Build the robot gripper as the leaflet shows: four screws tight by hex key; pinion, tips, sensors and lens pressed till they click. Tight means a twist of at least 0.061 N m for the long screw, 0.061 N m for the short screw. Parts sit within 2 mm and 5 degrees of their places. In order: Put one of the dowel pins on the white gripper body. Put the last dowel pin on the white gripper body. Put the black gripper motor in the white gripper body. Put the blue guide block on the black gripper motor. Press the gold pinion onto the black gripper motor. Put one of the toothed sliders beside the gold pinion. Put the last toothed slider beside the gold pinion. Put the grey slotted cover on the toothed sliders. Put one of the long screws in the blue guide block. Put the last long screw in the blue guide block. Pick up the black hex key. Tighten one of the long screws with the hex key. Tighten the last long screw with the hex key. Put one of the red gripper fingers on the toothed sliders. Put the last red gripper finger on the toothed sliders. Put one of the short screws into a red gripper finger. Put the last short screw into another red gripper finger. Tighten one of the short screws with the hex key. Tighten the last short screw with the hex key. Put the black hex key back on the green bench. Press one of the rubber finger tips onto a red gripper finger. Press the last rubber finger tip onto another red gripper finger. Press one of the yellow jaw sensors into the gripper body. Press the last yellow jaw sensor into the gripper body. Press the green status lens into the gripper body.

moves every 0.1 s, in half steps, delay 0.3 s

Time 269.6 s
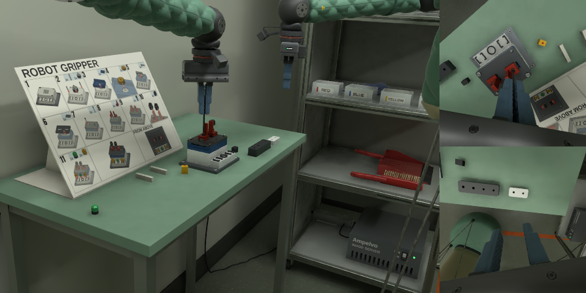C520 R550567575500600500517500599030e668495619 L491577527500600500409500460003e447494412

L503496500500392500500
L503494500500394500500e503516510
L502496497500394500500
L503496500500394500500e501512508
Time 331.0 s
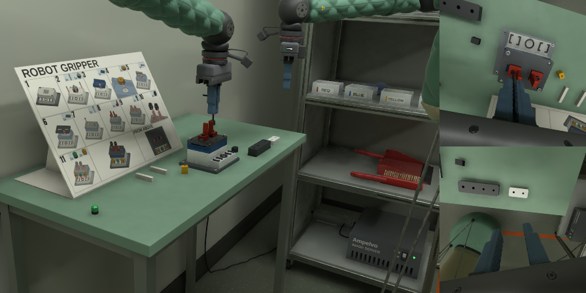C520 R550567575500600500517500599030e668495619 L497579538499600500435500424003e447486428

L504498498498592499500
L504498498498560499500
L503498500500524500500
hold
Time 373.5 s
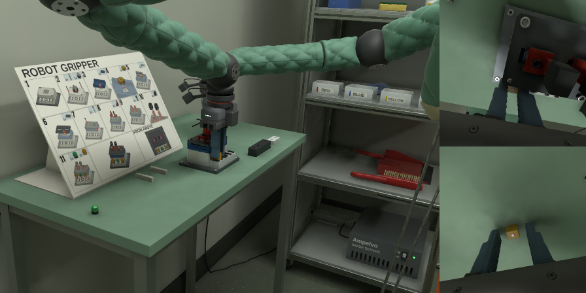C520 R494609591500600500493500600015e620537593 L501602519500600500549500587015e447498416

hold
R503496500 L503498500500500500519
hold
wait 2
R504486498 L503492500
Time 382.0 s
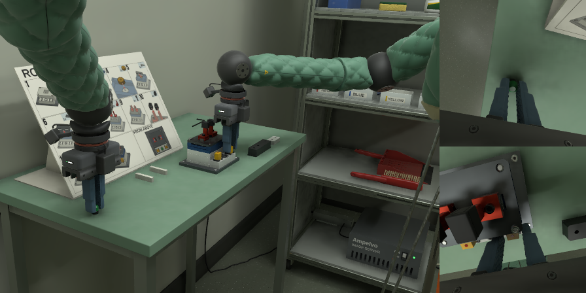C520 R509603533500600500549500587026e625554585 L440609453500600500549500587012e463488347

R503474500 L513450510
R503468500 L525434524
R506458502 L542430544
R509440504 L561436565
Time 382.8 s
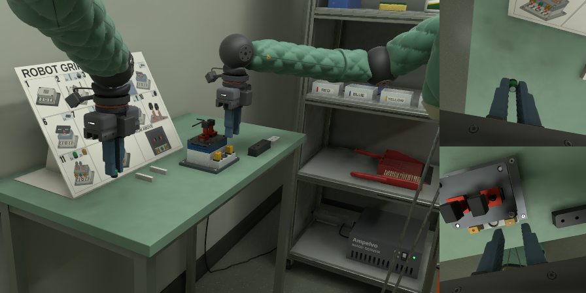C520 R512589535500600500550500587026e626548589 L452591466500600500549500587012e461487350

R599470571e593456557 L586490589
R603488572 L584494588
R597494570 L581496585
R596496569 L581498588e474514618
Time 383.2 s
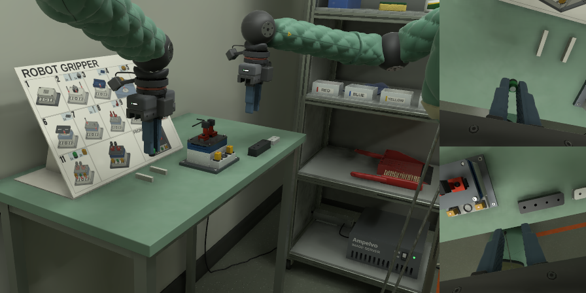C520 R529578548499600500550500587026e643538602 L469588486500600500549500587012e453488369

R586500562 L581500588
R572502551 L581502588
R553504537 L579510584
R533508522 L571518578e498526616
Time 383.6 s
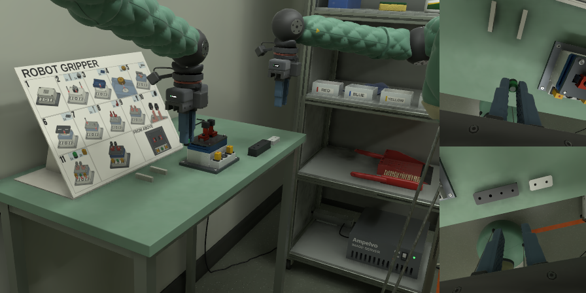C520 R549577563499600500549500587026e667534608 L487588505500600500549500587012e448491392

R520508510 L559528564e504524602
L546538549e506528582
R503498500 L527540528
L513534510
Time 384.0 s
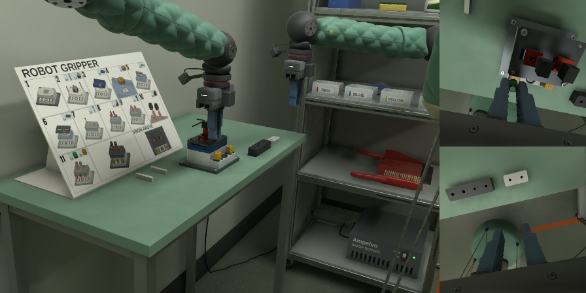C520 R557579569500600500549500587026e677533609 L502592523500600500549500587012e447497416

L504520501
hold
hold
hold
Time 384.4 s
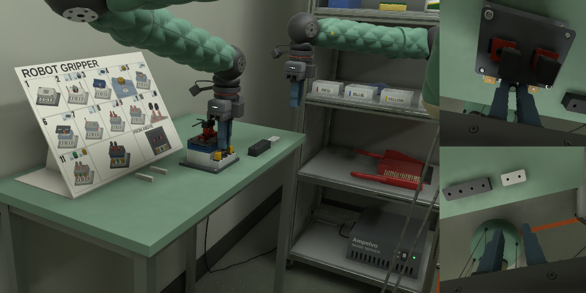C520 R557579569500600500549500587026e677533609 L505600527500600500549500587012e448501422

hold
hold
R502498501
hold
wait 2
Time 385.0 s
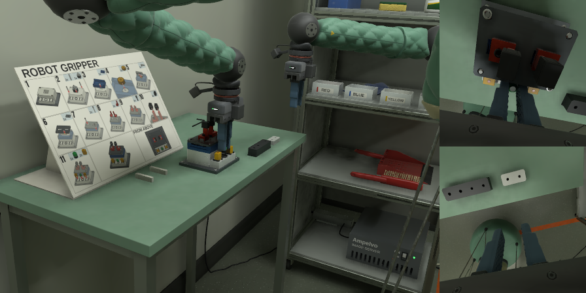C520 R557579569500600500549500587026e677533609 L505600527500600500549500587012e448501422

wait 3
L502498497
L502500497
L504502498
L504504498
L503506500
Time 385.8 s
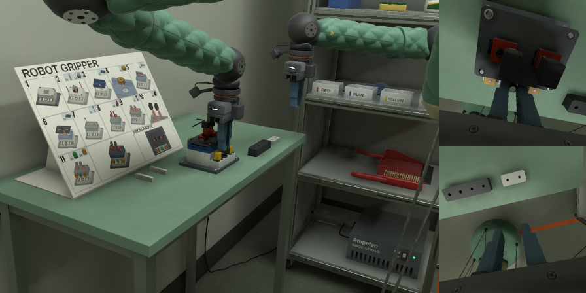C520 R557579569500600500549500587026e677533609 L505600526500600500549500587012e448501422

L503506500
L503504500
L503504500
L503502500
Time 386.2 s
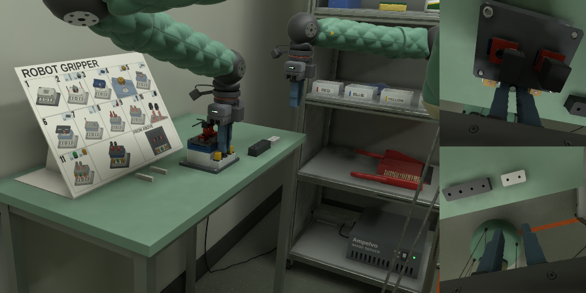C520 R557579569500600500549500587026e677533609 L505602526500600500549500587012e448502422

L503500500
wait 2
L503506500
L503510500
L503514500
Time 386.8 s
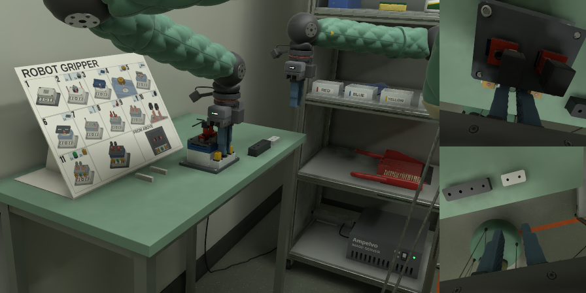C520 R557579569500600500549500587026e677533609 L505603526500600500549500587012e449503422

L503516500
L503516500
hold
L504508498
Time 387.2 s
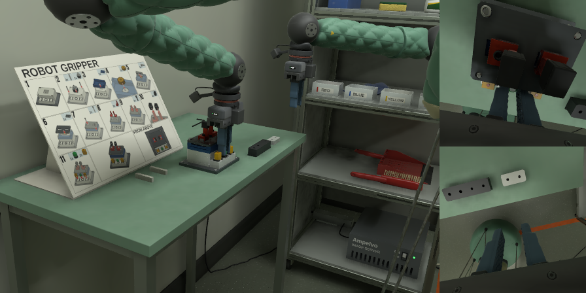C520 R557579569500600500549500587026e677533609 L505603526500600500549500587013e449503423

L502502497
L504498498
hold
L503496500
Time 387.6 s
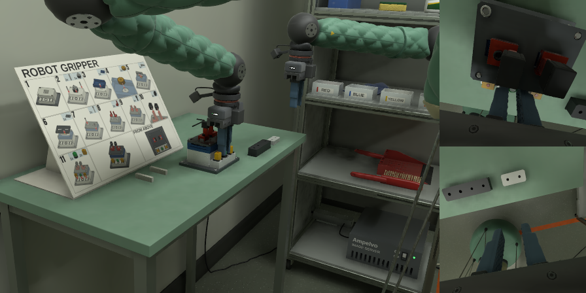C520 R557580569500600500549500587026e677533609 L505603526500600500549500587013e449503422

hold
hold
hold
L503496500500500500510
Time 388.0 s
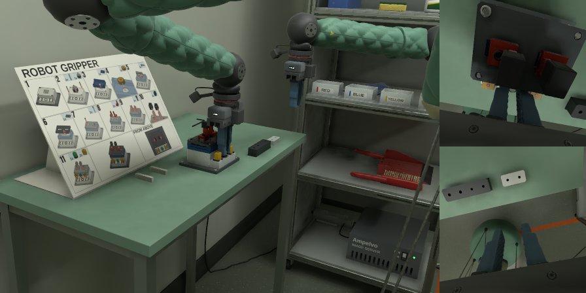C520 R557579569500600500549500587026e677533609 L505603526500600500549500587013e449503422

L503496500500500500506
hold
hold
L503486500e500494510
L503468500e498486506
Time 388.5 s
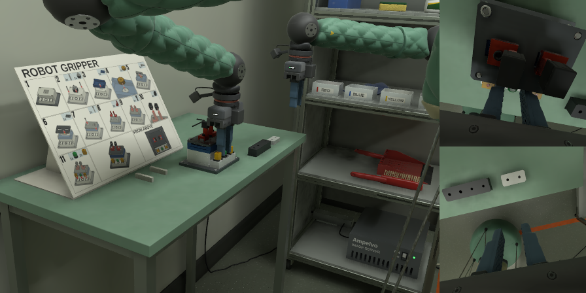C520 R557579569500600500549500587026e677533609 L505603526500600500549500587019e449503422

L501448498e496476502
L501436496
L493418490
L484404478
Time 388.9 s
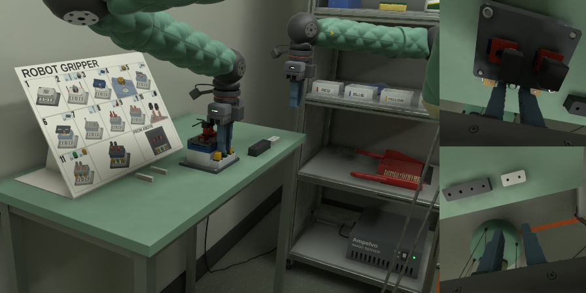C520 R557579569500600500549500587026e677533609 L505599526500600500549500587019e448500422

L468406459e495458444
L449424437e497458418
L435450424e501468401
L433480420
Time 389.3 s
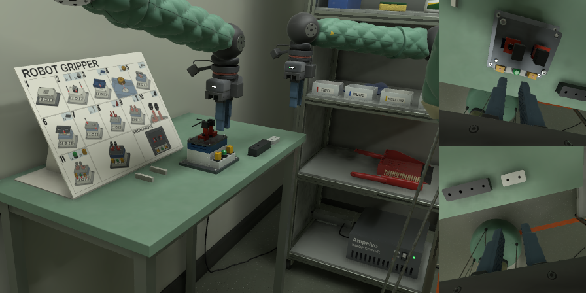C520 R557579569500600500549500587026e677533609 L502581523500600500549500587019e447491411

L436494425
L447500438
L462504457
L476508472
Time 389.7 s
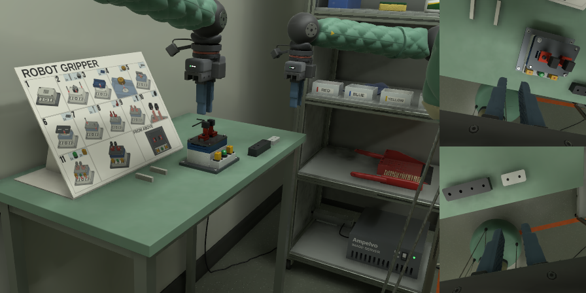C520 R557579569500600500549500587026e677533609 L487572504500600500549499587019e448486388

L489508484
hold
L501498498
hold
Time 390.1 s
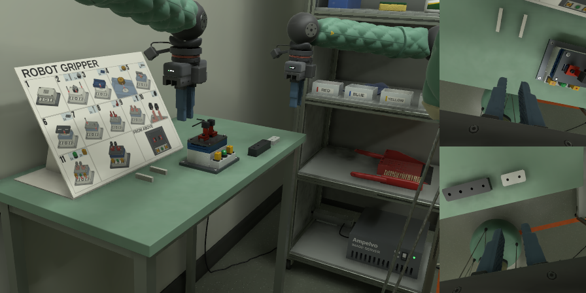C520 R557579570500600500550500587026e677533609 L480574498500600500549500587019e450487379

hold
hold
hold
hold
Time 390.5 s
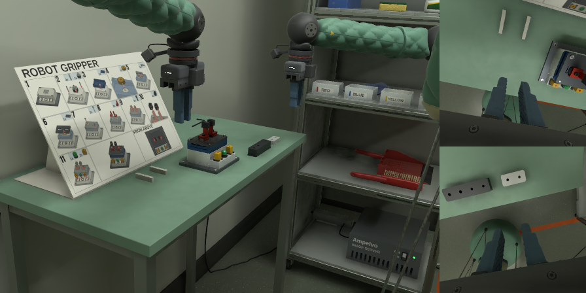C520 R557579569500600500549500587026e677533609 L480574497500600500549500587019e450487379

hold
hold
hold
hold
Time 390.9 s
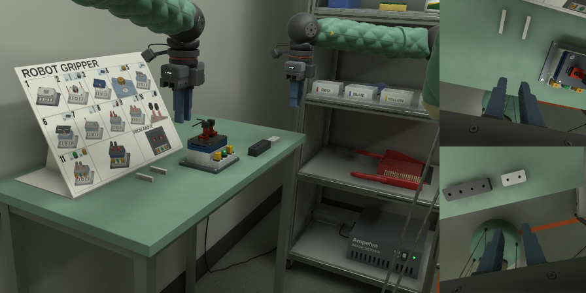C520 R557579569500600500549500587026e677533609 L480574497500600500549500587019e450487379

hold
hold
hold
hold
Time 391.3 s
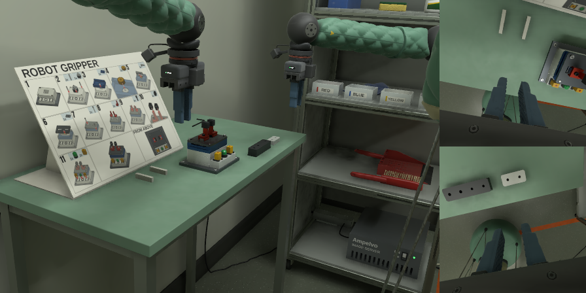C520 R557579569500600500549500587026e677533609 L480574497500600500549500587019e450487379

done
